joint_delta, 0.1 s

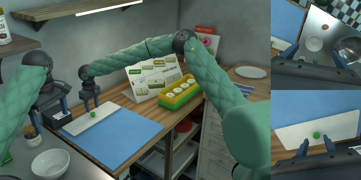R joints -53 143 36 82 125 -69 36, 901 -389 77, 0 0 -100, 21 98 0, 50. L joints 98 22 -67 94 99 -115 75, 740 -8 296, 0 0 -100, 0 100 0, 110. Torso joints 517. Base. Camera 159 413 759, 44 -76 -48, -88 -48 -4

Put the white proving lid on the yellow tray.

R494500499501497507501500 B500500500
